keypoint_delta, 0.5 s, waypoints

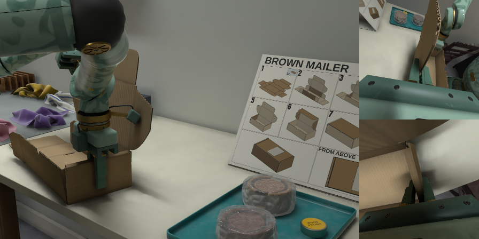R -174 381 836, 0 100 0, 60 0 -80, 18. L -225 212 1072, 46 50 -74, -79 -15 -59, 3. Base. Camera 1196, 0 28 96, 100 0 0

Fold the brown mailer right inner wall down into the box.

R497499497508500501502500509 L500499499503502504496500499 B500500500
